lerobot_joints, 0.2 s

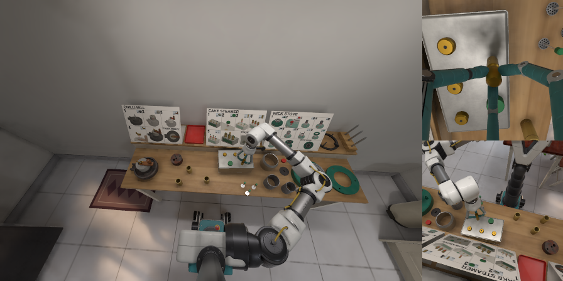R joints 77 52 -70 100 -96 100 77, 497 -210 166, -2 1 -100, -86 51 2, 14, tips 0 -12 197, 12 8 198, -12 7 198. Torso joints 365. Base. Camera 69 -3 1077, 54 3 -84, 5 -100 0
{"j1.pos": 77.4, "j2.pos": 52.1, "j3.pos": -70.0, "j4.pos": 100.4, "j5.pos": -96.0, "j6.pos": 100.3, "j7.pos": 77.0, "grip.pos": 8, "thumb_x.pos": 0.0, "thumb_y.pos": -11.9, "thumb_z.pos": 197.4, "index_x.pos": 12.3, "index_y.pos": 7.6, "index_z.pos": 197.9, "middle_x.pos": -11.6, "middle_y.pos": 7.3, "middle_z.pos": 198.0, "t1.pos": 365.0, "forward.pos": 0.0, "left.pos": 0.0, "turn_left.pos": 0.0}

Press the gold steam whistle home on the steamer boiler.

{"j1.pos": 77.2, "j2.pos": 52.0, "j3.pos": -70.3, "j4.pos": 100.2, "j5.pos": -96.2, "j6.pos": 100.2, "j7.pos": 76.9, "grip.pos": 17, "thumb_x.pos": 0.0, "thumb_y.pos": 13.8, "thumb_z.pos": 186.8, "index_x.pos": -21.9, "index_y.pos": -12.3, "index_z.pos": 180.9, "middle_x.pos": 21.5, "middle_y.pos": -12.6, "middle_z.pos": 181.0, "t1.pos": 364.5, "forward.pos": 0.1, "left.pos": -0.1, "turn_left.pos": 0.0}
